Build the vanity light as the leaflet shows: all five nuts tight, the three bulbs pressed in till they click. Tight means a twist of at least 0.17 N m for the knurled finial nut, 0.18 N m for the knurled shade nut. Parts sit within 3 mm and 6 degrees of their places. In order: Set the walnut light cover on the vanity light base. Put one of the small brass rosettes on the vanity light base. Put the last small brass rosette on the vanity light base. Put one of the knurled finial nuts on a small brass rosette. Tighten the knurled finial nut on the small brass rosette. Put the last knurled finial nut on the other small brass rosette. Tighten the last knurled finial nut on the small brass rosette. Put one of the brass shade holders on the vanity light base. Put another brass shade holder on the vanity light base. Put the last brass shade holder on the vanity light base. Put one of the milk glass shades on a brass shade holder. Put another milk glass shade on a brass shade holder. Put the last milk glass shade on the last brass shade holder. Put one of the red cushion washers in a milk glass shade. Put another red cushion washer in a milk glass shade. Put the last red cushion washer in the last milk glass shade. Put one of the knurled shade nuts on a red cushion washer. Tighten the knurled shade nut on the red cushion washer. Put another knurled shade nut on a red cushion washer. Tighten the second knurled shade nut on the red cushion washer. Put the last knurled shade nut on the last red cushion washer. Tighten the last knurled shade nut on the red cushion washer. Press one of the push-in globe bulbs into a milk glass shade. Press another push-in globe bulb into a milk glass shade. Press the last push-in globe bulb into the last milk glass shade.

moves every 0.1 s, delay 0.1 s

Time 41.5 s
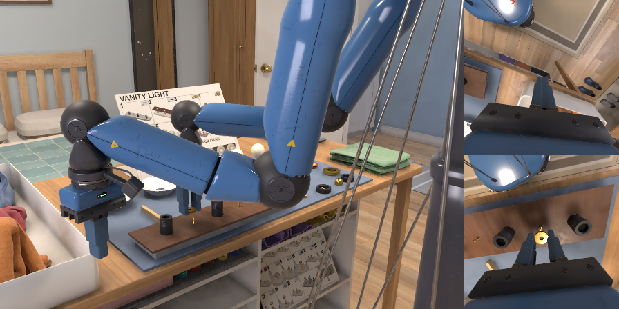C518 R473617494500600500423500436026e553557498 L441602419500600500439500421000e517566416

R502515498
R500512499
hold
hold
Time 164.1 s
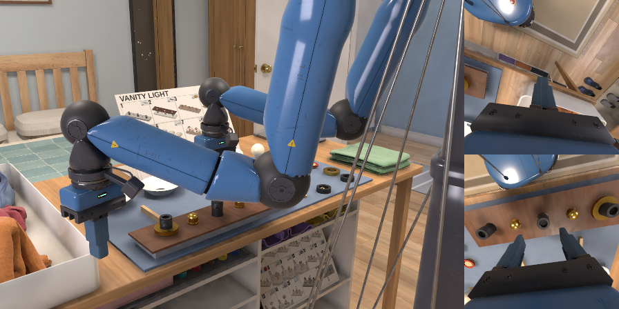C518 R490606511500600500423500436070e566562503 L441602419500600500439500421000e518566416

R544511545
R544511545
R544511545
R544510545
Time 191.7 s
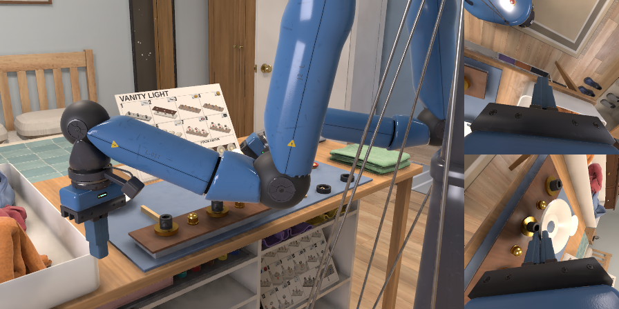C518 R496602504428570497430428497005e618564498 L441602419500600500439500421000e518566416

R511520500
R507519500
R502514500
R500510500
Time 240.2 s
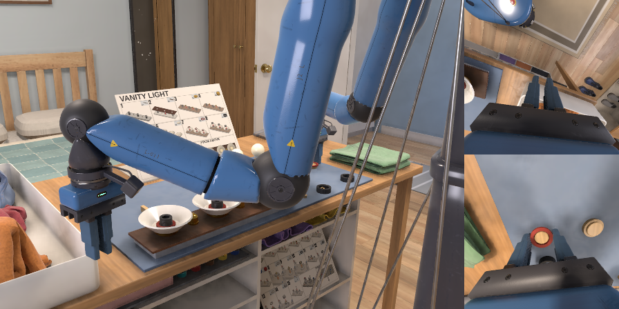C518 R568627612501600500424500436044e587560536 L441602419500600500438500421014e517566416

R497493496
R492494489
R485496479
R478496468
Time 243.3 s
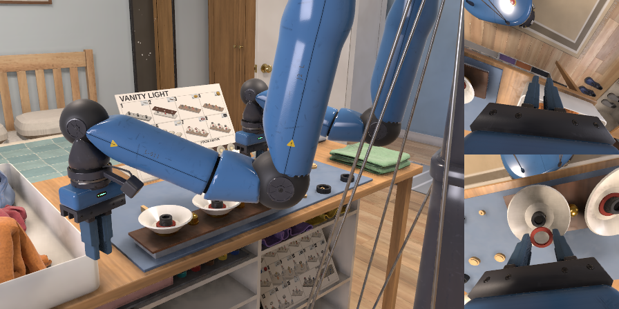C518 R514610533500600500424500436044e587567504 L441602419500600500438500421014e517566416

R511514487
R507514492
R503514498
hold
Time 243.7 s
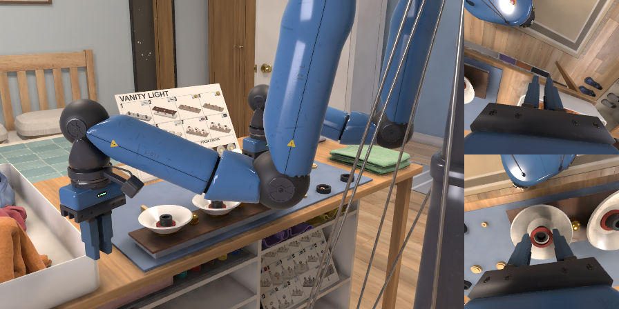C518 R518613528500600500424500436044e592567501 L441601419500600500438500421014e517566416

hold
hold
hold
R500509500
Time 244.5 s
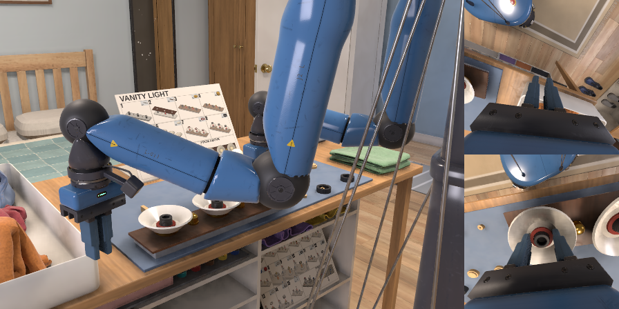C518 R518617528500600500423500436044e593567501 L441602419500600500438500421014e517566416

hold
hold
R500506500500500500514
R500506500500500500504
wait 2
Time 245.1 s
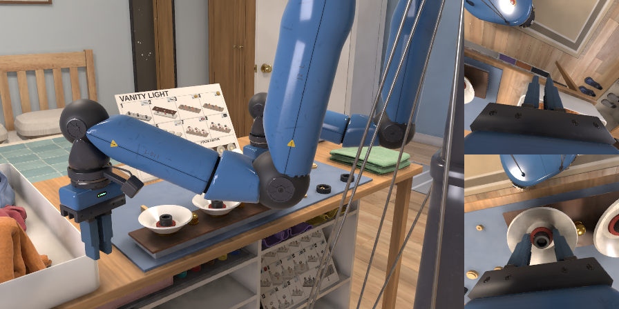C518 R518617528500600500424500436044e593567501 L441602419500600500438500421014e517566416

hold
hold
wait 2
R500498500
R501489500500500500510
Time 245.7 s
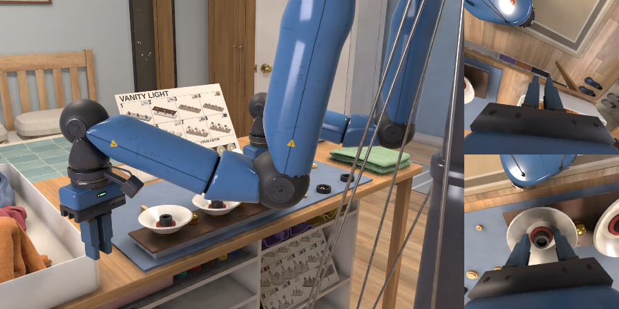C518 R518617528500600500424500436048e593567501 L441602419500600500438500421014e517566416

R506479503
R513475508
R524486515
R535502521
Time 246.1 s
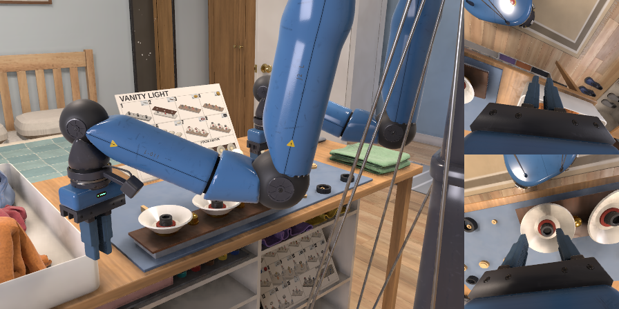C518 R522605531500600500424500436058e594567501 L441602419500600500438500421014e517566416

R544513526
R549517530
R551519531
R551520531
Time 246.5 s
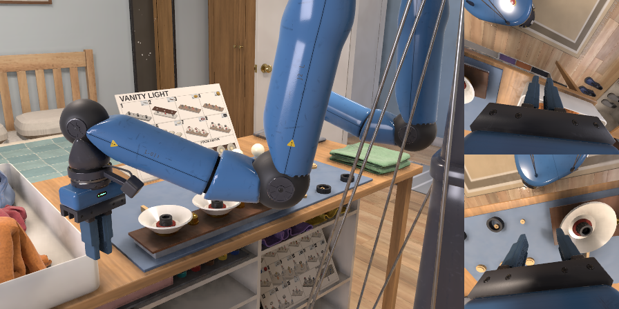C518 R542608543500600500424499436058e603567495 L441602419500600500438500421014e517566416

R549520529
R545519527
R536520522
R526521516
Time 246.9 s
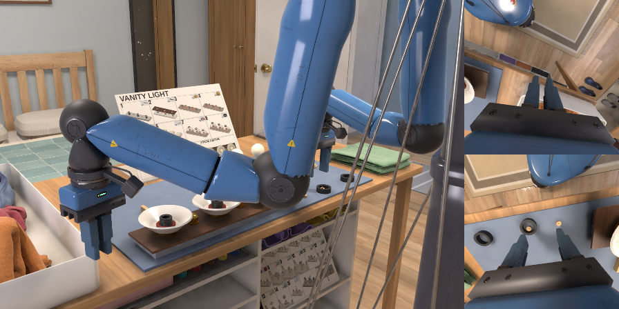C518 R560614554499600499424499436058e604566487 L441602419500600500438500421014e517566416

R515521509
R506519504
R502514501
hold
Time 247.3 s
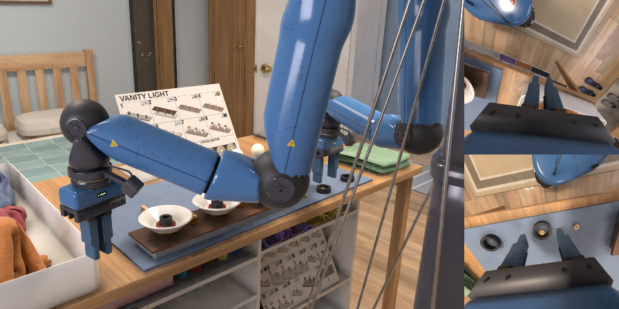C518 R568620558500600500424500436058e602566486 L441602419500600500438500421014e517566416

hold
hold
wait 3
R499514499
R499523498
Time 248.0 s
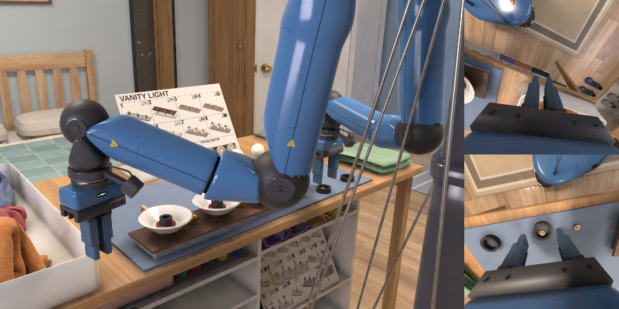C518 R568621558500600500424500436058e602566486 L441602419500600500438500421014e517566416

R500523499
R500519500
R500514500
hold
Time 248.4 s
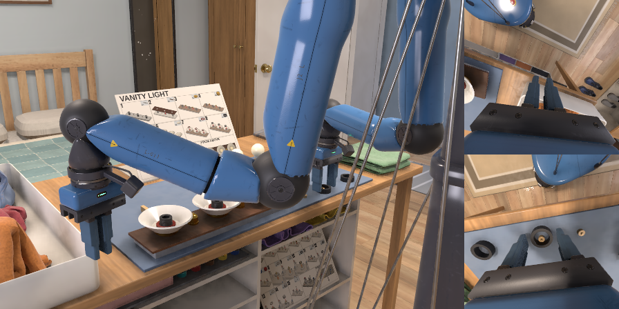C518 R568627558500600500423500436058e602566486 L441602419500600500438500421014e517566416

hold
R500505500500500500460
R500505500500500500460
R500506500500500500460
R500506500
hold
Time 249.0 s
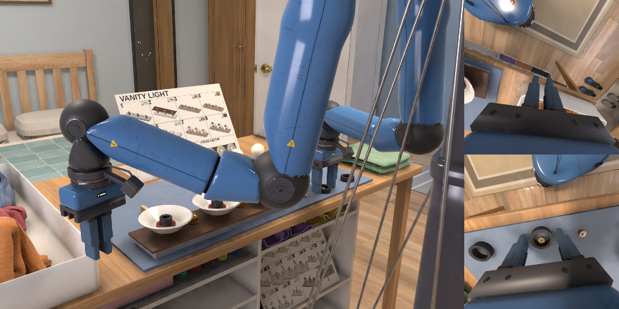C518 R568628558500600500423500436058e602566486 L441602419500600500438500421014e517566416

R500506500500500500460
R500506500500500500490
R500506500500500500490
R500506500500500500490
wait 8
R500499500
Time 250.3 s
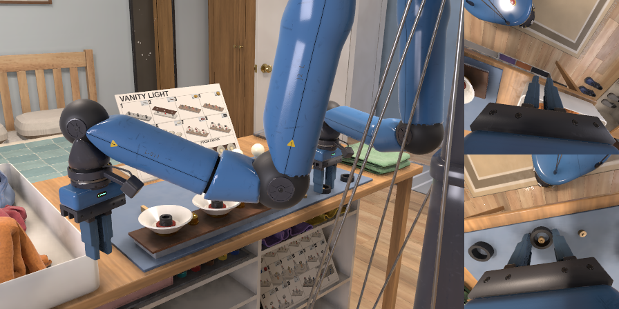C518 R568628558500600500423500436043e602566486 L441602419500600500438500421014e517566416

R500490500500498500500
R499478499500488500500
R497469497500477500500
R488471490500469500500
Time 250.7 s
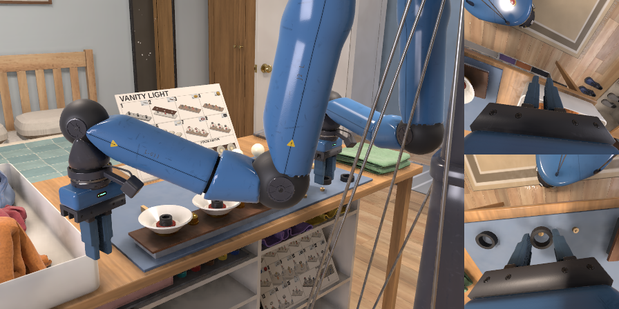C518 R567619558500600501433500426043e603566486 L441602419500600500438500421014e517566416

R478478482499464500500
R468488475499461500500
R461498470500459500500
R457503466500455500500
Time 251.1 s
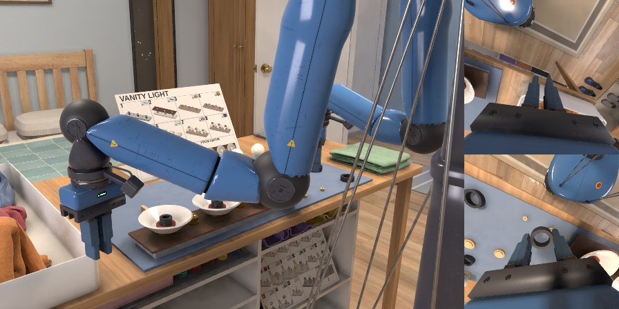C518 R556608549500600501482501402043e605566487 L441602419500600500438500421014e517566416

R454504464499452500500
R452504463499450500500
R452504462499450501500
R452504462499451501500
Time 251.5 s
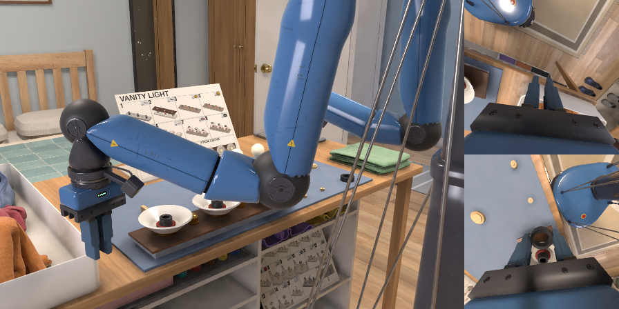C518 R536607533501600501553501415043e605566495 L441602419500600500438500421014e517566416

R452503462499451500500
R452503462499451500500
R452503462499451501500
R451503462499450501500
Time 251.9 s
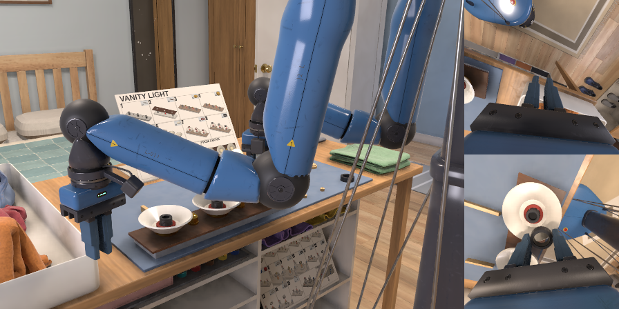C518 R515606516501600501597500475043e593567501 L441602419500600500438500421014e517566416

R451504462499450500500
R452504462499451500500
R452503462499451501500
R453503463499451501500
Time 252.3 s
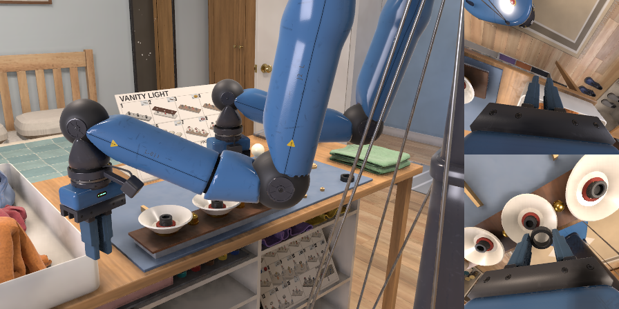C518 R494605500501600500587499549043e574565501 L441602419500600500438500421014e517566416

R454503464500453501500
R460503468500459501500
R466504473499465501500
R474509479499471501500
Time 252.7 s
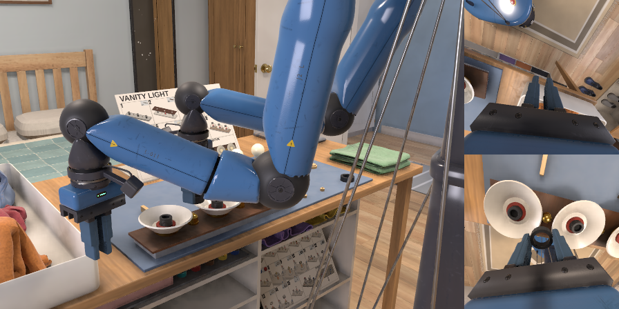C518 R475604485500600500538500592043e555558495 L441602419500600500438500421014e517566416

R481514485500477500500
R489516492500486500500
R496515497500494501500
R500512499
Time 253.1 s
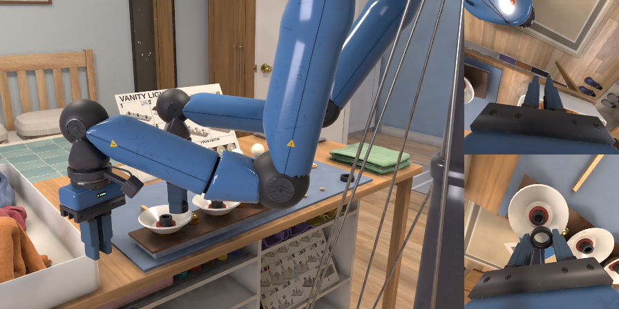C518 R468608479500600500510500600043e547552492 L441602419500600500438500421014e517566416

hold
hold
hold
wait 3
R493507501
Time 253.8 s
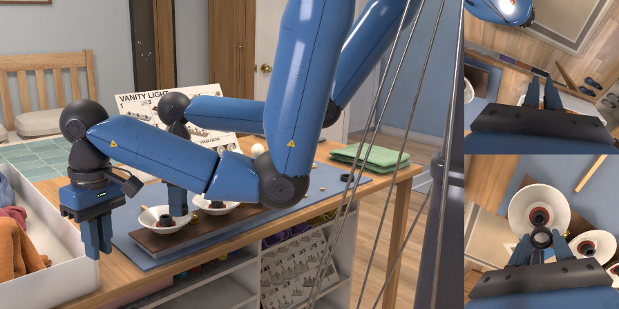C518 R468609479500600500509500600043e547553492 L441602419500600500438500421014e517566416

R486509502
R483510503
R483511502
R489513501
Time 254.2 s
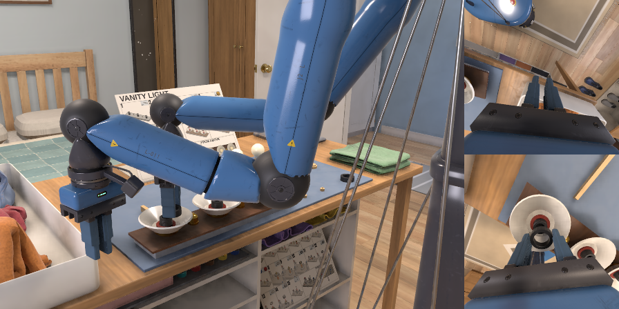C518 R463610480500600500509500600043e542549492 L441602419500600500438500421014e517566416

R497515500
R501515500 L501505500
R501513500
R500510500
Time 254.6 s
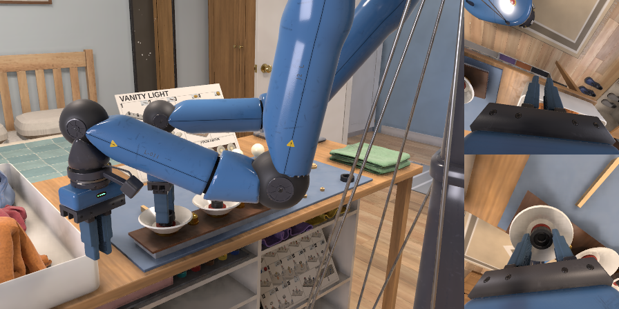C518 R460614480500600500509500600043e539547492 L441602419500600500438500421014e517566416

hold
hold
R500508500500524500500
R500508500500549500500
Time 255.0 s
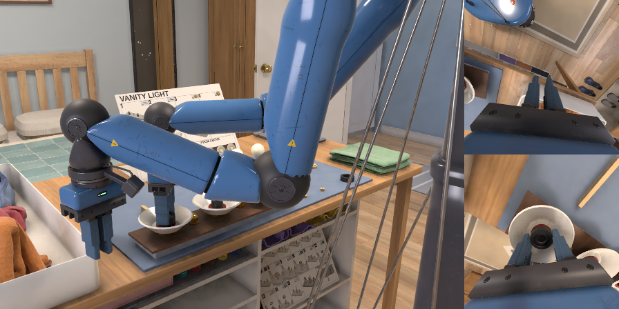C518 R460615480500600500509500600043e539547492 L441601419500600500438500421014e517566416

R500508500500558500500
R500508500500559500500
R500508500500559500500
R500508500500558500500
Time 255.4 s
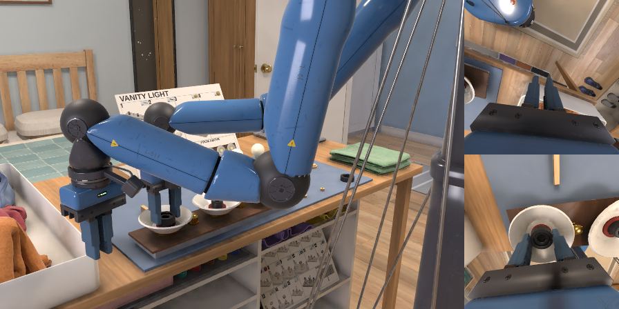C518 R460615480500600500579500561043e539547492 L441601419500600500438500421014e517566416

R500508500500558500500
R500508500500559500500
R500508500500559500500
R500508500500559500500
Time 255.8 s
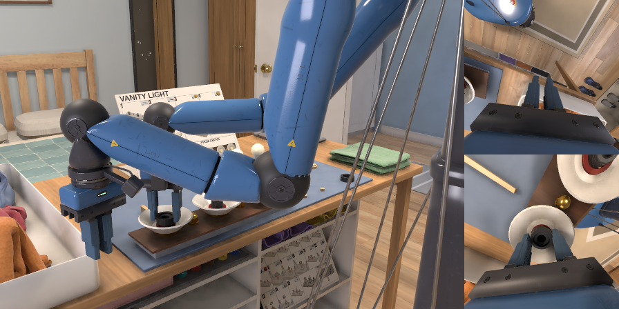C518 R460615480500600500597500477043e538547492 L441601419500600500438500421014e517566416

R500508500500559501500
R500508500500559501500
R500508500500558500500
R500508500500558500500
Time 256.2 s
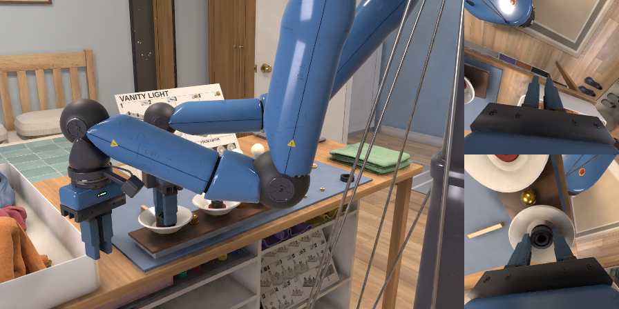C518 R460615480500600500542500409043e539547492 L441601419500600500438500421014e517566416

R500508500500559500500
R500508500500559500500
R500508500500559500500
R500508500500559500500
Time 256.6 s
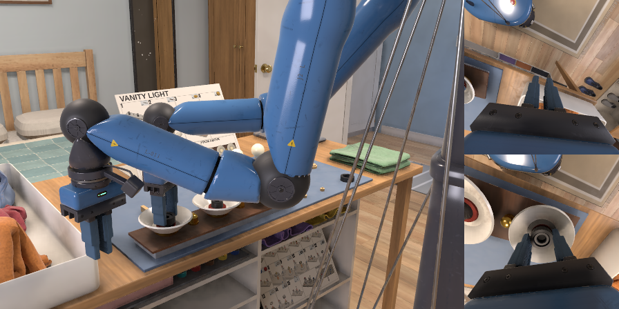C518 R460615480500600500456500410043e538546492 L441601419500600500438500421014e517566416

R500508500500559500500
R500508500500559500500
R500508500500559500500
R500508500500559500500
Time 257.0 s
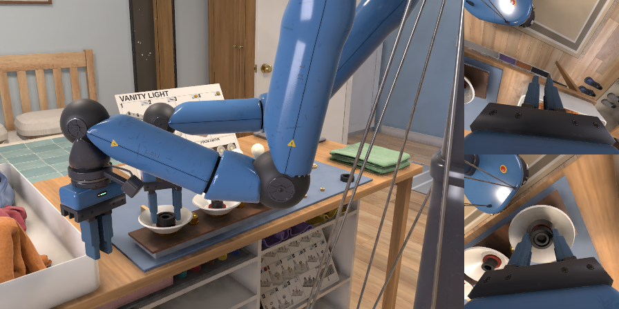C518 R460615480500600500402500479043e538546492 L441601419500600500438500421014e517566416

R500508500500558500500
R500508500500557500500
R500508500500553500500
R500508500500545500500
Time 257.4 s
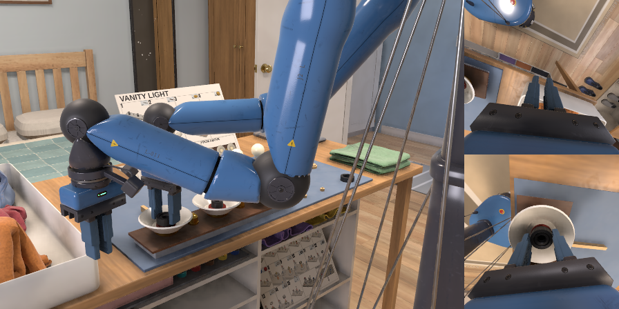C518 R460615480500600500422500563043e538547492 L441601419500600500438500421014e517566416

R500508500500532500500
R500508500500520500514
R500508500500510500507
hold
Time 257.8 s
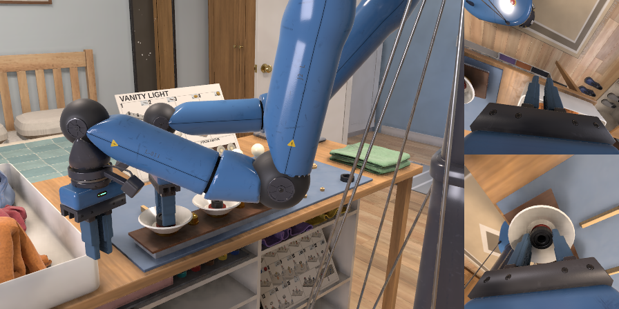C518 R460615480500600500463500593043e538547492 L441601419500600500438500421014e517566416

hold
hold
hold
R500505500
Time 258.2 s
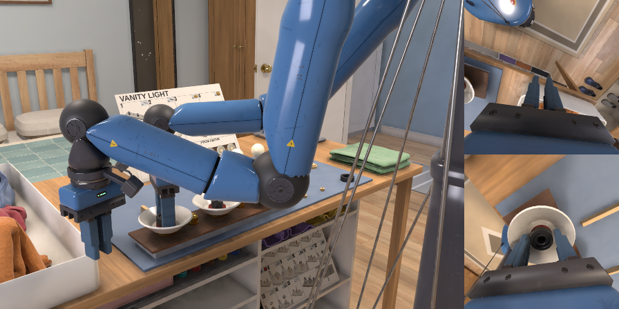C518 R460616480500600500465500594050e538547492 L441602419500600500438500421014e517566416

hold
hold
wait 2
R500505500500476500500
R501504500500451500500
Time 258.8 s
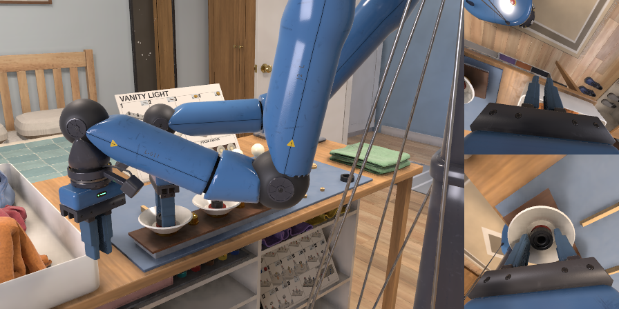C518 R460616480500600500465500594050e538547492 L441601419500600500438500421014e517566416

R500504500500443500500
R500506500500443500500
R500506500500443500500
R501506500500442500500
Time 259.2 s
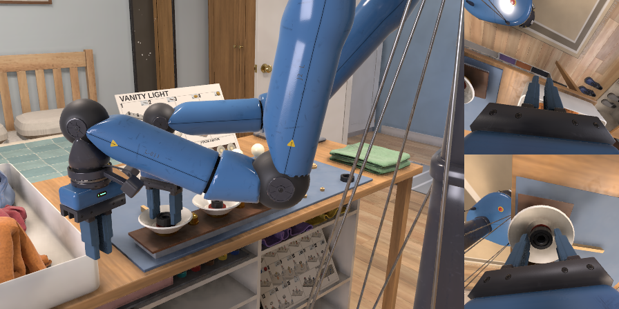C518 R460615480500600500408500539050e538546492 L441601419500600500438500421014e517566416

R500506500500442500500
R500506500500443500500
R500505500500443500500
R501506500500443500500
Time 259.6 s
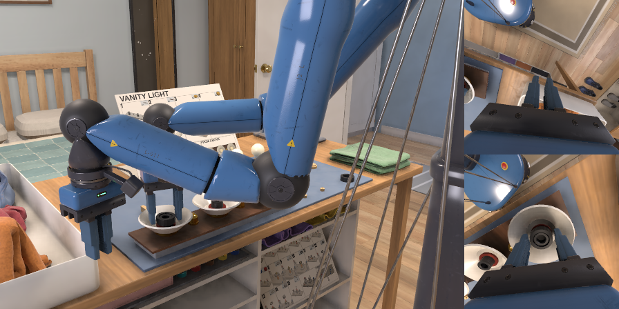C518 R460615480500600500407500463050e538547492 L441601419500600500438500421014e517566416

R500506500500443500500
R500506500500443500500
R500505500500443500500
R500506500500443500500
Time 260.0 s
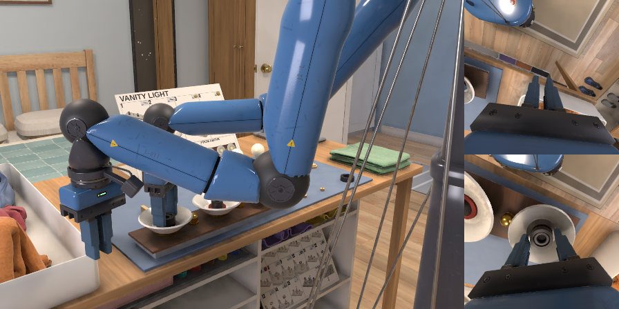C518 R460615480500600500480500402050e539547492 L441601419500600500438500421014e517566416

R500506500500443500500
R500505500500443500500
R500505500500443500500
R500506500500443500500
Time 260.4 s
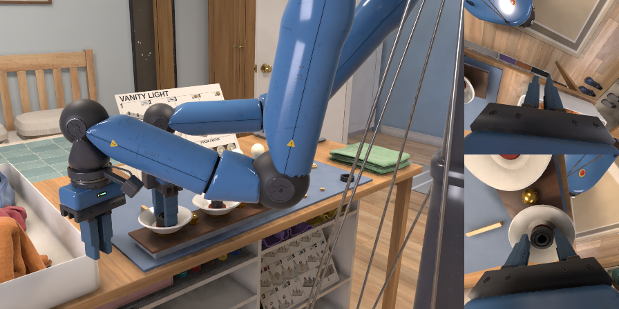C518 R460615480500600500563500423050e538547492 L441601419500600500438500421014e517566416

R501506500500442500500
R501506500500442500500
R500506500500443501500
R500505500500443501500
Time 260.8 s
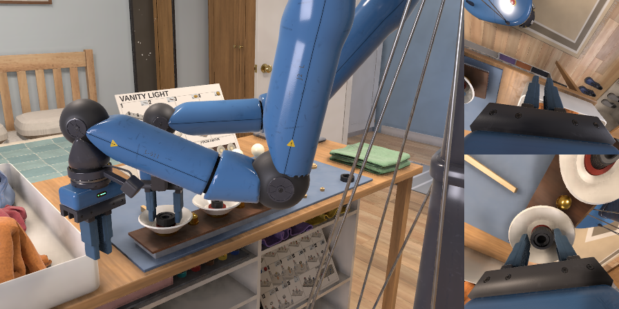C518 R460615480500600500600500500050e538547492 L441601419500600500438500421014e517566416

R500506500500443500500
R500506500500443500500
R500505500500443500500
R500506500500447500460
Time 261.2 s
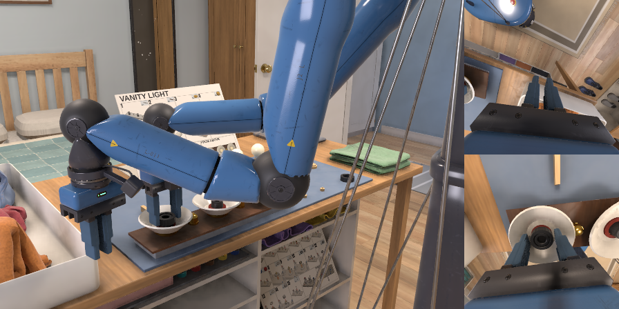C518 R460615480500600500563500577050e538547492 L441601419500600500438500421014e517566416

R500506500500467500460
R501506500500489501460
hold
R500506500500500500500
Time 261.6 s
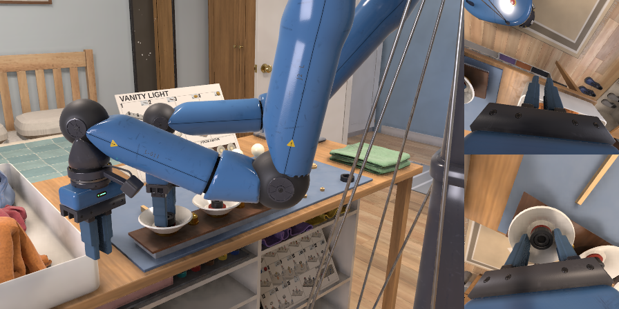C518 R460615480500600500517500599049e539547492 L441602419500600500438500421014e517566416

R500505500500500500490
R500505500500500500490
R500505500500500500490
hold
hold
